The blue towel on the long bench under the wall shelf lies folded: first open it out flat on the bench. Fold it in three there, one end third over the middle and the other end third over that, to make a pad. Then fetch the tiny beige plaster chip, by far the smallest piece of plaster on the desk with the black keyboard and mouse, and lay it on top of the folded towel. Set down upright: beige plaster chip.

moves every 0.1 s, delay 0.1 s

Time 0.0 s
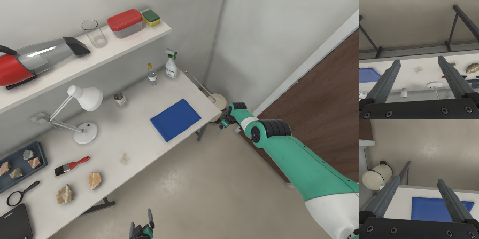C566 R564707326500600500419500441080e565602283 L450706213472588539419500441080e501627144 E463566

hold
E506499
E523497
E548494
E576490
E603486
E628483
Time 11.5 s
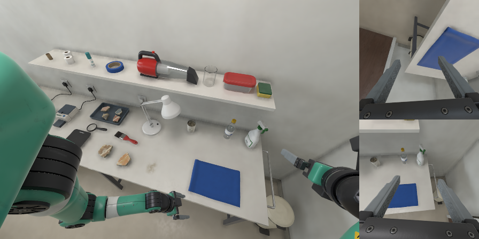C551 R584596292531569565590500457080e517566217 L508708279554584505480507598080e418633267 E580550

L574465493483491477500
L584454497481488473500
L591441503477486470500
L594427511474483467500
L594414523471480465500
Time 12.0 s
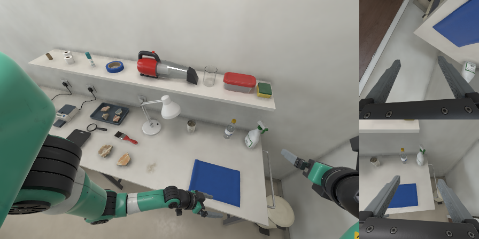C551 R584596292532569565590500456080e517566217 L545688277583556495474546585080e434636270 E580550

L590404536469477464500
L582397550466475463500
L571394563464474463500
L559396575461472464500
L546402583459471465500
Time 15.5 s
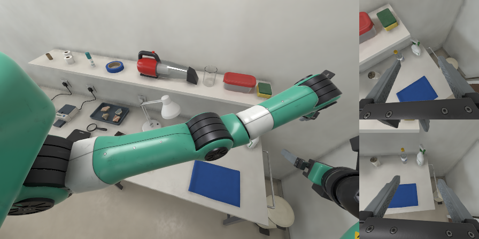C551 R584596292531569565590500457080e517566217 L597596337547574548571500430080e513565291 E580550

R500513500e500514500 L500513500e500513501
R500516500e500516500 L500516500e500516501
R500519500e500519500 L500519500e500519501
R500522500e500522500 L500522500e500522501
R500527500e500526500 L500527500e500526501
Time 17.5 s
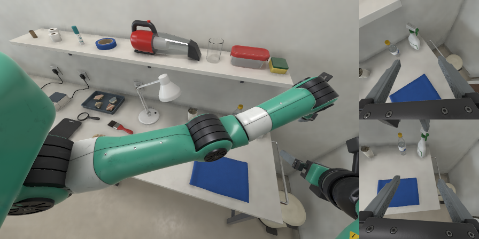C551 R584598292531569565590500457080e517567217 L597598337547574548571500430080e513567291 E580550

R500526500e500526500 L500526500e500526500
R500526500e500526500 L500525500e500526500
R500526500e500526500 L500525500e500526501
R500524500e500525500 L500524500e500525501
R500525500e500525500 L500526500e500526501
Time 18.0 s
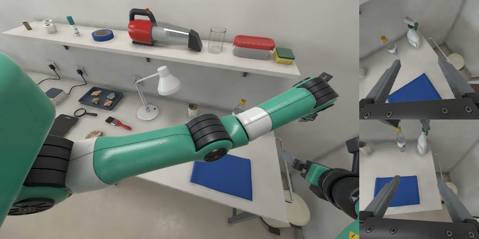C551 R584598292531569565590500457080e517567217 L597597337547574548571500430080e513567291 E580550

R500525500e500526500 L500526500e500526500
R500527500e500527500 L500527500e500527500
R500527500e500527500 L500526500e500527500
R500526500e500526500 L500526500e500526500
R500527500e500527500 L500527500e500527500
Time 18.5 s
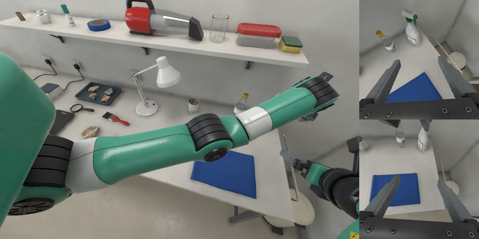C551 R584597292531569565590500457080e517567217 L597597337547574548571500430080e513566291 E580550

R500526500e500526500 L500527500e500526500
R500526500e500525500 L500526500e500526500
R500525500e500525500 L500525500e500525501
R500524500e500525500 L500524500e500525501
R500525500e500525500 L500525500e500525501
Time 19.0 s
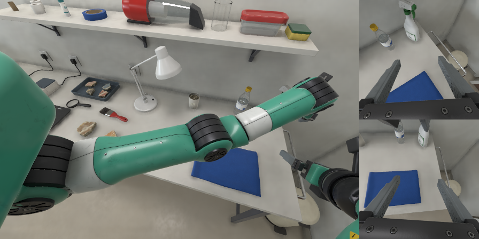C551 R584598292531569565590500457080e517567217 L597598337547574548571500430080e513567291 E580550

R500526500e500526500 L500525500e500526500
R500527500e500527500 L500527500e500527500
R500526500e500526500 L500526500e500526500
R500525500e500525500 L500526500e500525500
R500523500e500523500 L500523500e500523500
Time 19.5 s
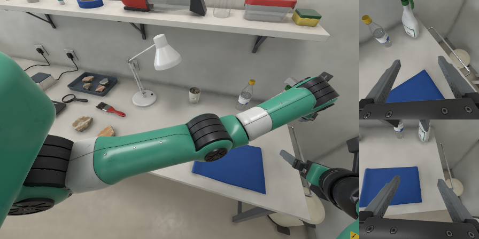C551 R584597292531569565590500457080e517567217 L597597337547574548571500430080e513566291 E580550

R500520500e500521500 L500520500e500521500
R500517500e500519501 L500517500e500518501
R500513500e500514501 L500513500e500514501
R500509500e500509500 L500509500e500510501
R500505500
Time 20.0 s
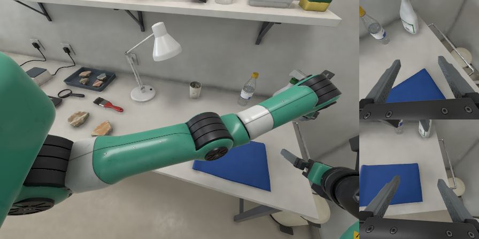C551 R584596292531569565590500457080e517566217 L597596337547574548571500430080e513565291 E580550

hold
hold
hold
R500501500 L500502500
R500504500e500504500 L500505500e500505500
R500510500e500509500 L500510500e500510500
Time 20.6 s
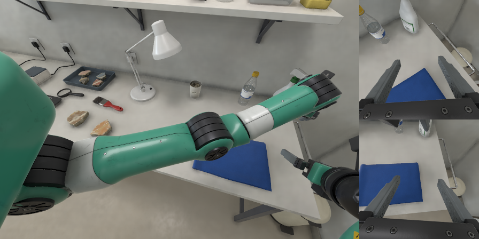C551 R584596292531569565590500457080e517566217 L597596337547574548571500430080e513565291 E580550

R500516500e500516500 L500516500e500516500
R500522500e500521500 L500522500e500522500
R500528500e500527500 L500528500e500528500
R500531500e499529500 L500530500e499530500
R500527500e500527500 L500527500e500527500
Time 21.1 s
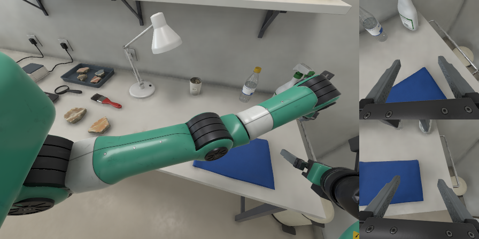C551 R584597292531569565590500457080e517566217 L597597337547574548571500430080e513566291 E580550

R500525500e500525500 L500525500e500526500
R500524500e500525500 L500524500e500525500
R500525500e500525500 L500525500e500525500
R500525500e500525500 L500525500e500525500
R500526500e500526500 L500527500e500526500
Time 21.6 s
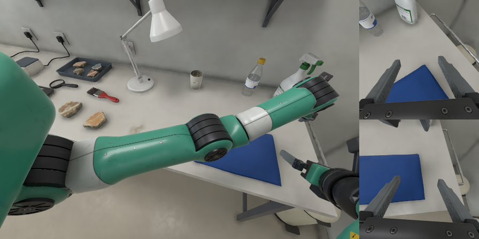C551 R584597292531569565590500457080e517567217 L597597337547574548571500430080e513566291 E580550

R500524500e500525500 L500524500e500525500
R500525500e500525500 L500525500e500525500
R500525500e500525500 L500525500e500525500
R500524500e500524500 L500524500e500524500
R500524500e500524500 L500524500e500524500
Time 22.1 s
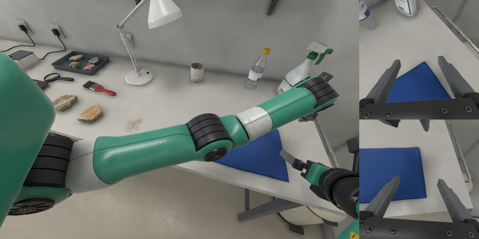C551 R584597292531569565590500457080e517567217 L597597337547574548571500430080e513566291 E580550

R500525500e500525500 L500525500e500525500
R500524500e500524500 L500524500e500524500
R500520500e500521500 L500519500e500521501
R500513500e500515501 L500513500e500515501
R500506500
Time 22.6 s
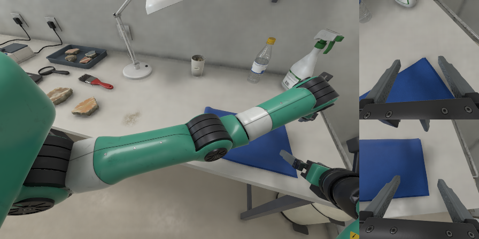C551 R584597292531569565590500457080e517567217 L597597337547574548571500430080e513566291 E580550

hold
hold
hold
hold
hold
R499511500499500501460 L501511500500501500460
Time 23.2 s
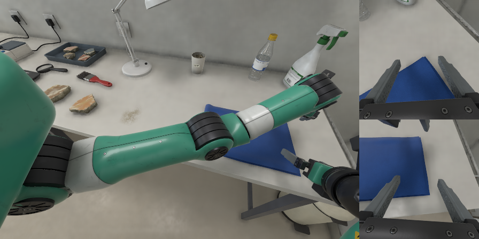C551 R584596292531569565590500457080e517566217 L597596337547574548571500430080e513565291 E580550

R499522500499500501460 L502521501500501499460
R498532500499500501460 L501533501500500500460
R498535500500500500465 L501535500499500500463
R499531500 L500531500500500500500
R500523500 L500523500
